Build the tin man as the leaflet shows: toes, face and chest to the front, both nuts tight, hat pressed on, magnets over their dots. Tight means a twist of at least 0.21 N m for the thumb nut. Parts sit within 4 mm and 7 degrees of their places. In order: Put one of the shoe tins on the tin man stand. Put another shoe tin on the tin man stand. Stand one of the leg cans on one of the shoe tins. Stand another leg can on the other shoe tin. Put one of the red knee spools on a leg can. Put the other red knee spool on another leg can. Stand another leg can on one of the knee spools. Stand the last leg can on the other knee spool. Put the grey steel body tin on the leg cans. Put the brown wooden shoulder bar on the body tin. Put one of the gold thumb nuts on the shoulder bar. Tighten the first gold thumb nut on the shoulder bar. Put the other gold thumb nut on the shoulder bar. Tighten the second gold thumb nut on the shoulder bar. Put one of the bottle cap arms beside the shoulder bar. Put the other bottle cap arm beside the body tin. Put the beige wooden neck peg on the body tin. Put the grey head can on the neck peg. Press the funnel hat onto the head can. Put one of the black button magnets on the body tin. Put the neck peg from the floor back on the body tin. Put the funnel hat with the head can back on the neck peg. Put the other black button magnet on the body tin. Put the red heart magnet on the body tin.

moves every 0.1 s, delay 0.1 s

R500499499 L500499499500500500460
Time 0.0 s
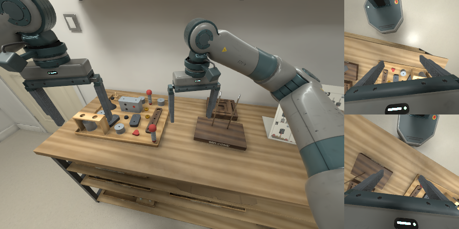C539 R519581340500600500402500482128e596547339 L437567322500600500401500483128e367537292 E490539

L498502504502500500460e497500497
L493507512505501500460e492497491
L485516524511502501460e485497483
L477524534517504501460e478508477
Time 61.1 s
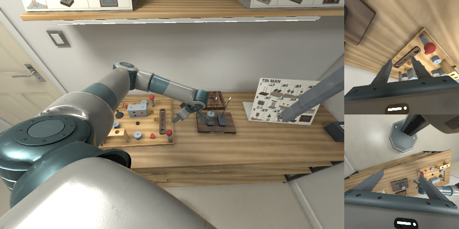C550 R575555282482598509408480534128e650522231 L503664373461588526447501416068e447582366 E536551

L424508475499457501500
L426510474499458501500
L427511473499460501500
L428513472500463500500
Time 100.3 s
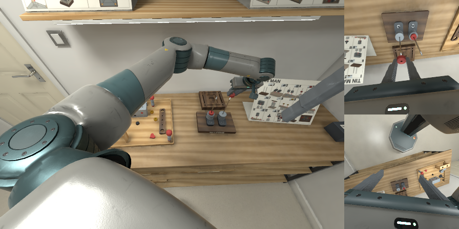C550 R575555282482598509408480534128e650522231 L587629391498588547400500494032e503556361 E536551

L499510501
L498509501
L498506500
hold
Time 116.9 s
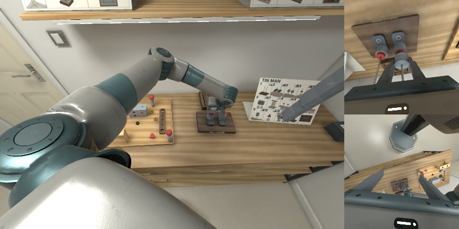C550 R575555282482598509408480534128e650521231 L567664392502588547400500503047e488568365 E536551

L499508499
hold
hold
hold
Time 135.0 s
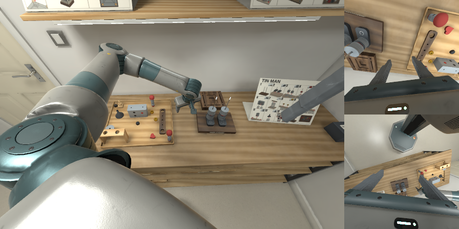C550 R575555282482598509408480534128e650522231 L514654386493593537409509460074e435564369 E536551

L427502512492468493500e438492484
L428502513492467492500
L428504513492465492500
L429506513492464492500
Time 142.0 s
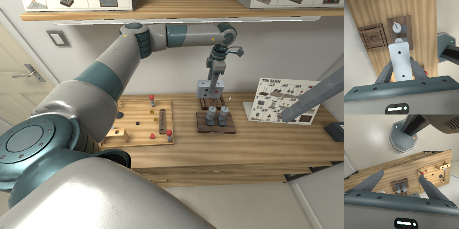C551 R575555282482598509408480534128e650522231 L557617391499600499498499400055e476549370 E536551

L528504503
L517505502
L508504500
hold
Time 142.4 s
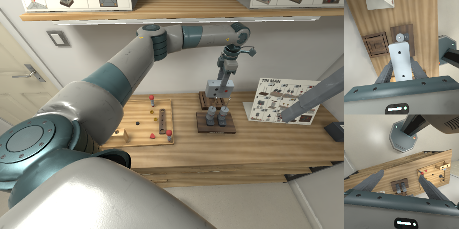C551 R575555282482598509408480534128e650522231 L567619392500600500497500400055e484549368 E536551

hold
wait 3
L498499499
hold
L497499499
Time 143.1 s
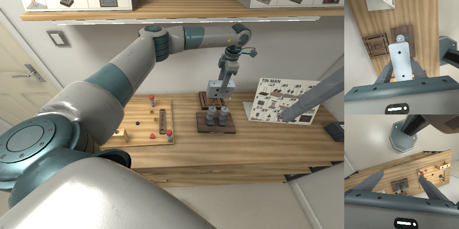C551 R575555282482598509408480534128e650522231 L567619392500600500497500400055e485550368 E536551

L498499499
hold
hold
hold
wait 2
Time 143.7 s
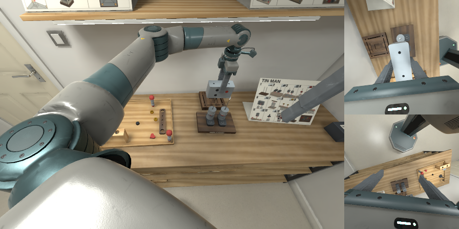C551 R575555282482598509408480534128e650522231 L567619392500600500497500400055e484550368 E536551

L507500498500501500500
L516501496
L524502495
L527502495
L520504496
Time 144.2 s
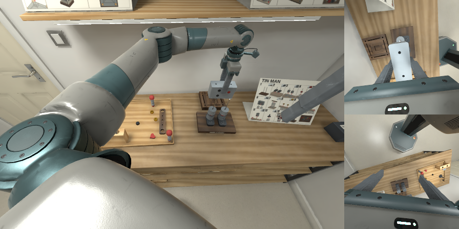C551 R575555282482598509408480534128e650522231 L572620391500600500496500400055e491550366 E536551

L512506497
L504508498
L500508499
hold
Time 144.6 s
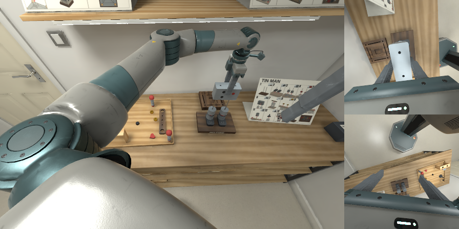C550 R575555282482598509408480534128e650522231 L577623391500600500496500400055e494552365 E536551

hold
hold
hold
hold
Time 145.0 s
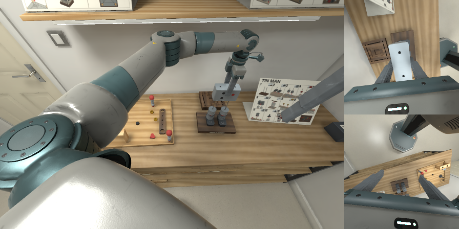C551 R575555282482598509408480534128e650522231 L577624391500600500496500400055e495552365 E536551

hold
L498507499
L498517499
L499531499
L500540499
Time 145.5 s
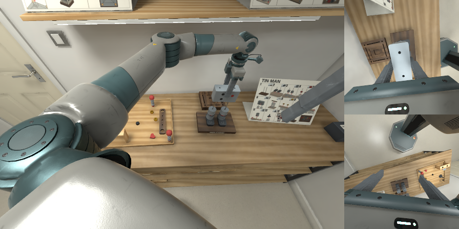C550 R575555282482598509408480534128e650522231 L577628391500600500496500400055e495555364 E536551

L499545500
L499545500
L499538499
L499530499
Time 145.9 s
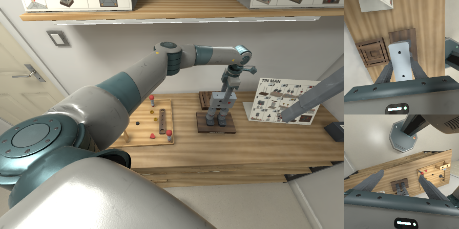C551 R575555282482598509408480534128e650522231 L577643391499600500496500400055e496563363 E536551

L498520499
L498514499
hold
hold
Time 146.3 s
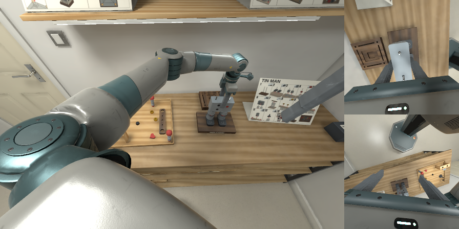C551 R575555282482598509408480534128e650522231 L577649391500600500496500400055e497566362 E536551

L499500499
hold
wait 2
L499499499500500500514
L499499499500500500511
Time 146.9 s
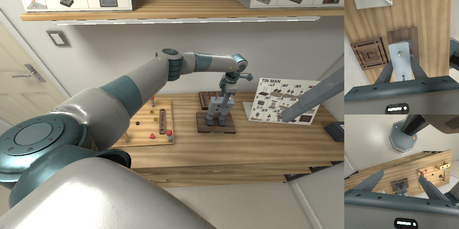C551 R575555282482598509408480534128e650522231 L577649391500600500496500400055e497566362 E536551

hold
hold
hold
hold
L496488499
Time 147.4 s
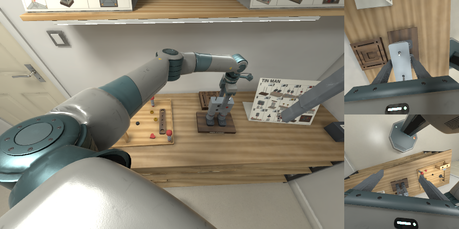C550 R575555282482598509408480534128e650522231 L577649391500600500496500400066e497566362 E536551

L494477499
L492462500
L490454499
L488451499
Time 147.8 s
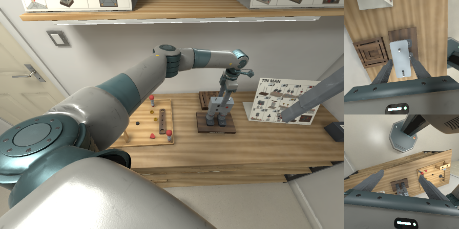C551 R575555282482598509408480534128e650522231 L575640391500600500496500400066e494561364 E536551

L484455499500499500496
L477471497500494500500
L468489496500488500500
L457511494499479501500
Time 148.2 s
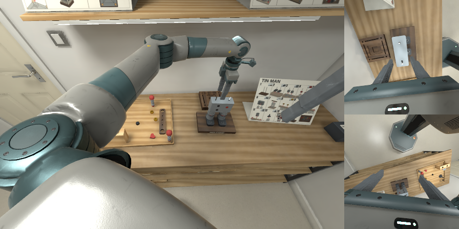C550 R575555282482598509408480534128e650522231 L569629391500600501501501400062e486555368 E536551

L448525493499472500500
L442535492499466500500
L439539492500463500500e444519506
L438540492500463500500e446517504
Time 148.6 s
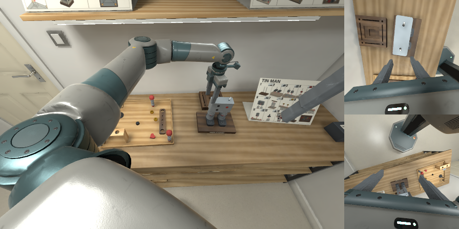C551 R575555282482598509408480534128e650522231 L552639389500600500535501406062e468560371 E536551

L438540492500465500500e446518501
L438541491499466500500
L438540492499466500500
L438541490499464500500
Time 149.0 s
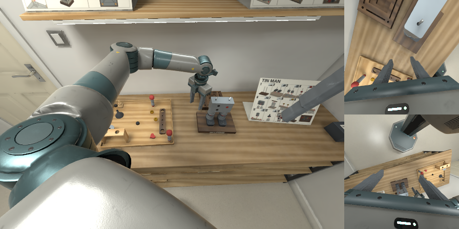C550 R575555282482598509408480534128e650522231 L532652386500600500568500427062e450566371 E536551

L438541490500463500500
L438541488500461500500
L439540488500460500500
L439539488500459500500
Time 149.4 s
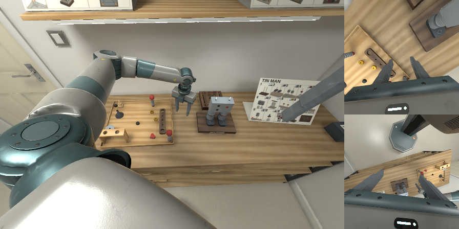C551 R575555282482598509408480534128e650522231 L512666383500600500592500462062e433572367 E536551

L440538488500461500500
L443536492500467500500e461508485
L448534496500476500500
L457530502
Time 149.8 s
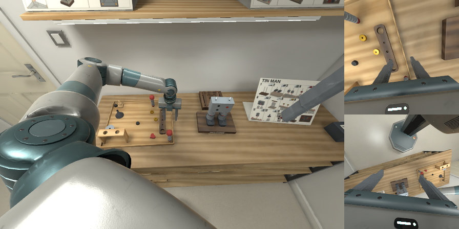C550 R575555282482598509408480534128e650522231 L494678380500600500600500499062e419575362 E536551

L467525505500494500500
L478518507
L486511506
L492506503
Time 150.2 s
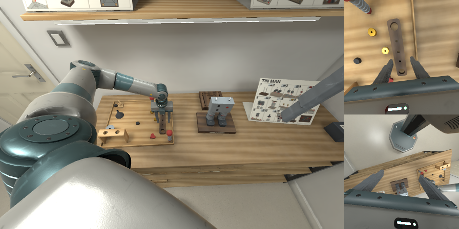C550 R575555282482598509408480534128e650522231 L485686382500600500600500505062e414577359 E536551

hold
hold
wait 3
L502498499
hold
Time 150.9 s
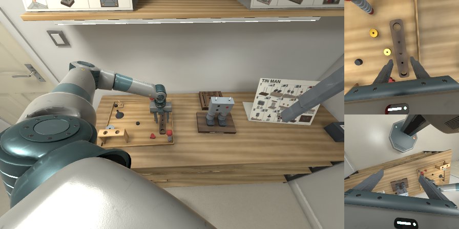C550 R575555282482598509408480534128e650522231 L484686383500600500600500505062e414577359 E536551

L502498499
hold
hold
hold
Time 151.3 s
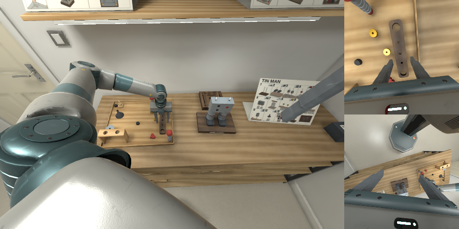C550 R575555282482598509408480534128e650522231 L484686383500600500600500505062e414577359 E536551

L500507499
L500514499
L500518499
L500516499
L500510499
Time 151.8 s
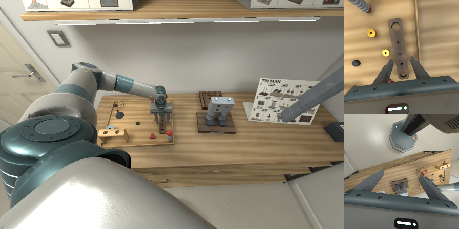C550 R575555282482598509408480534128e650522231 L484690383500600500600500505062e416579359 E536551

L500504499
hold
hold
L500499498500500500472
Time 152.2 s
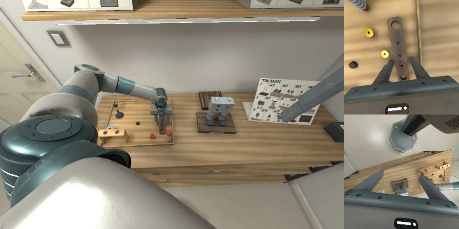C550 R575555282482598509408480534128e650522231 L484692383500600500600500505062e416580359 E536551

hold
L500499499
hold
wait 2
L502489502
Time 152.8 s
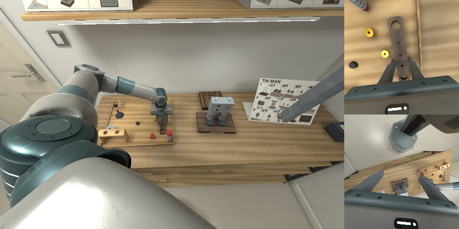C550 R575555282482598509408480534128e650522231 L484692383500600500600500505043e416580359 E536551

L505478504
L512461506
L519449506500502500500
L527441503500504501500e511478511
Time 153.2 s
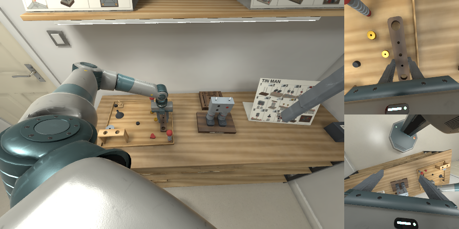C551 R575555282482598509408480534128e650522231 L487683385500600500600500504043e416577360 E536551

L533439501500507501500e517478513
L538439499500509501500e522479514
L540441498500511500500e524481513
L542442498499514500500e528482513
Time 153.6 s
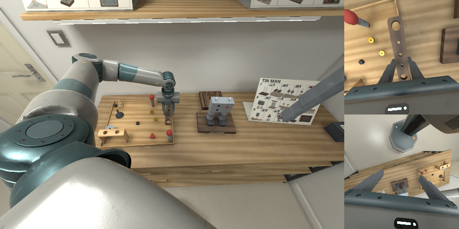C550 R575555282482598509408480534128e650522231 L498664385500600500600500495043e421569364 E536551

L543443497500517500500e534481514
L546446497500522500500
L549448497500526500500
L552451497500532500500
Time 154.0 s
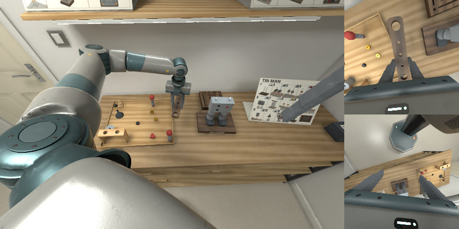C550 R575555282482598509408480534128e650522231 L513646385500600500596500473043e431563368 E536551

L554455496500536500500
L555461495500540500500
L554467495500542500500
L553473495500543500500
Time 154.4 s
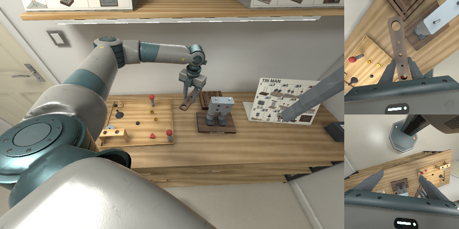C551 R575555282482598509408480534128e650522231 L530633384499600499577500436043e447558371 E536551

L553478496501543500500
L553483496501543500500
L554487497501542499500
L554492497500540499500
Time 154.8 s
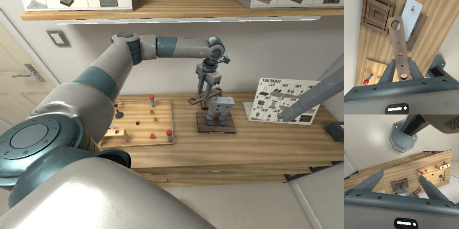C551 R575555282482598509408480534128e650522231 L547628384499600500539500408043e463555372 E536551

L553496496500537499500
L546500496500531500500
L537504496501523499500
L523507497501514499500
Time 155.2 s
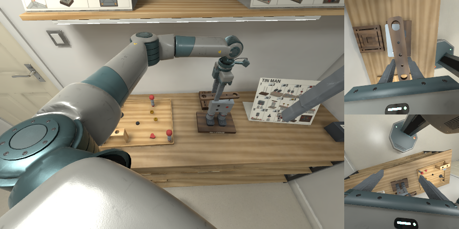C551 R575555282482598509408480534128e650522231 L563627383499600500503500400043e479555369 E536551

L512508498501507499500
L505505499
hold
hold
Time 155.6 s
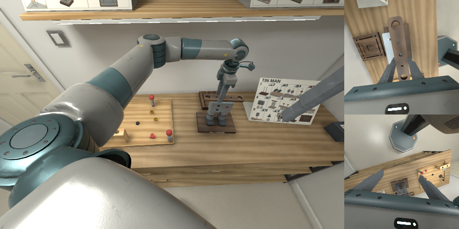C551 R575555282482598509408480534128e650522231 L567630383500600500497500400043e482557368 E536551

hold
hold
L499499499
L498499499
L497500499
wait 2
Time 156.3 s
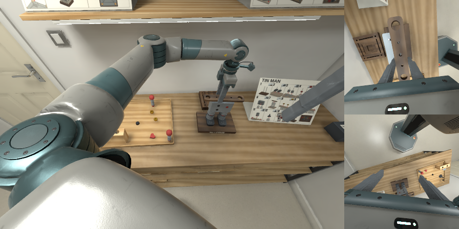C550 R575555282482598509408480534128e650522231 L566630383500600500497500400043e482557368 E536551

hold
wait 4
L503499507
L507500514
L510501521
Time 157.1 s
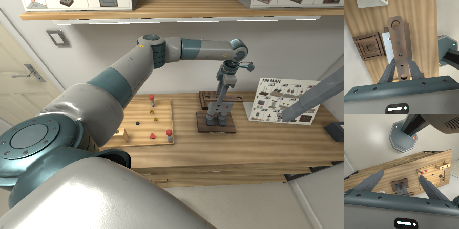C550 R575555282482598509408480534128e650522231 L567630384500600500497500400043e483557368 E536551

L511503522
L508505517
L504507509
L501508503
